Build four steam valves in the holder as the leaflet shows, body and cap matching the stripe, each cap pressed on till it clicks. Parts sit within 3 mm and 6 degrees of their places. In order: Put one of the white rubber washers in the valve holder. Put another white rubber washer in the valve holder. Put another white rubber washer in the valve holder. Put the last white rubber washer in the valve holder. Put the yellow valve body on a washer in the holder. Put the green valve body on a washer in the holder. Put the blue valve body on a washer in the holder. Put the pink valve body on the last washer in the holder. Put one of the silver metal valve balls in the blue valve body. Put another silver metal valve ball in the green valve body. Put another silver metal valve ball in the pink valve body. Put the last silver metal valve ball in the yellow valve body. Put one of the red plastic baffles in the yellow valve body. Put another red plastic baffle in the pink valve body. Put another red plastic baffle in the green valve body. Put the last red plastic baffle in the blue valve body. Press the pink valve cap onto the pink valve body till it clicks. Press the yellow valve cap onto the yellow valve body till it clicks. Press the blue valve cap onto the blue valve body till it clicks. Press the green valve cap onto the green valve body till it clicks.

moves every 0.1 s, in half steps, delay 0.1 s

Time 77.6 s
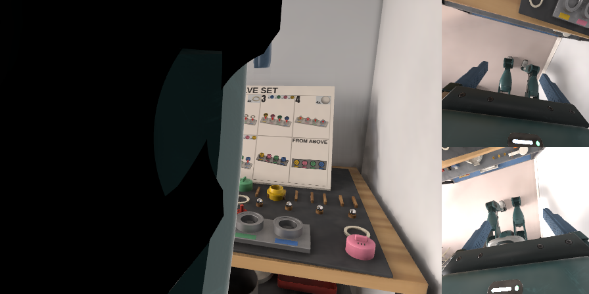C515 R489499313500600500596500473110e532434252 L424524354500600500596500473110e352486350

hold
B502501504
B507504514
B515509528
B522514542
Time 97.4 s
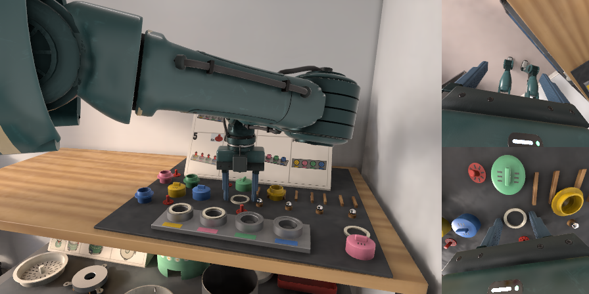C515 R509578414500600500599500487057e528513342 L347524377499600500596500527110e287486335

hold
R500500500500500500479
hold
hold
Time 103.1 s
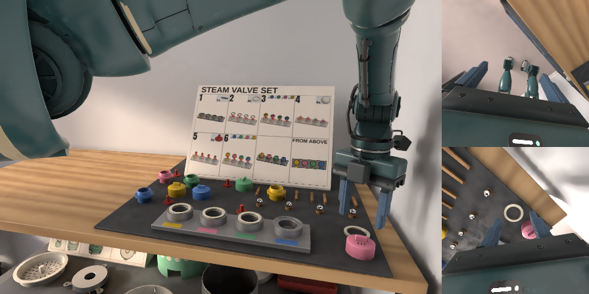C515 R563570375500600500561500421059e528469327 L347524377499600500596500528110e287486335

hold
hold
R499512503500500500503
R497522503
R497528503500500500495
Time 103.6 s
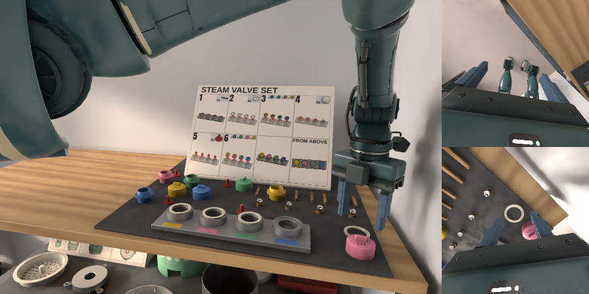C515 R563573375500600500561500421062e529470328 L347524377499600500596500527110e287486335

R498528501
R498524501
R500516500500500500505
R500508500
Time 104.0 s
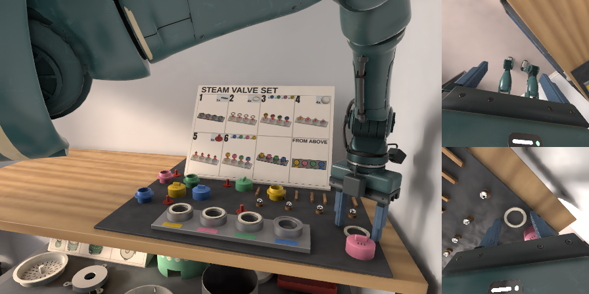C515 R563578376500600500561500421062e529473329 L347524377499600500596500527110e287486335

R500504500
R500502500
R500502500500500500479
hold
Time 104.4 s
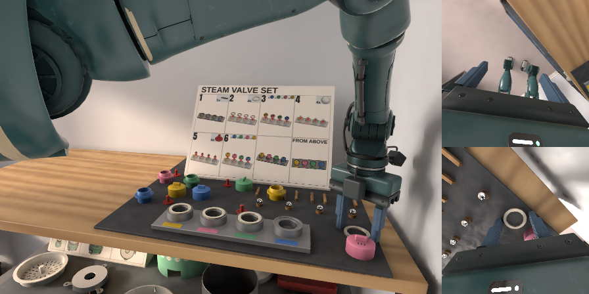C515 R563578375500600500561500421056e529474329 L347524377499600500596500527110e287486335

hold
hold
R500498500
R498484501
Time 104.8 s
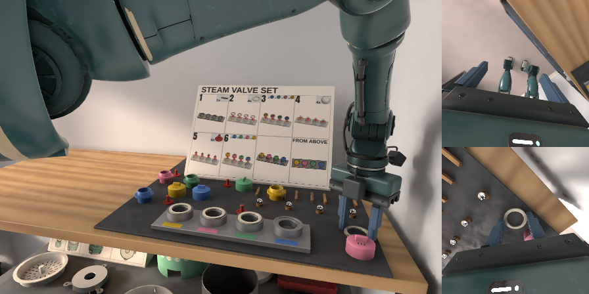C515 R563578375500600500561500421046e529474329 L347524377499600500596500527110e287486335

R492466501
R468450499e483450489
R442444498
R418456496
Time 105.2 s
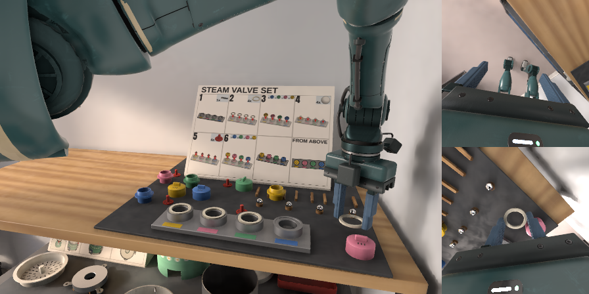C515 R556569375500600500561500421046e526464327 L347524377499600500596501527110e287486335

R403474497
R399488496
R405496496
R427498497
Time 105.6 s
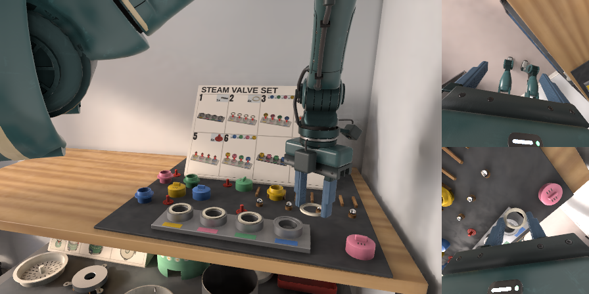C515 R535565375501600500561499421046e520453327 L347524377499600500596501528110e287486335

R453500498
R477500500
hold
hold
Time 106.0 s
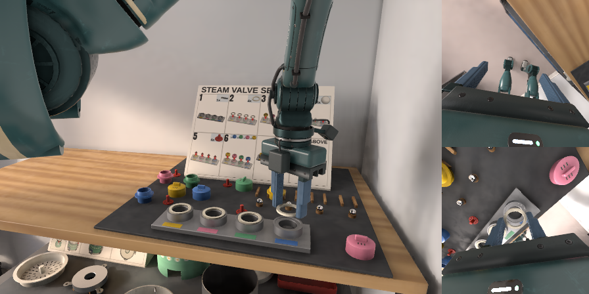C515 R529565375500600500561500421046e518451328 L347524377499600500596500527110e287486335

hold
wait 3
R500512500
R500522500
R500524500
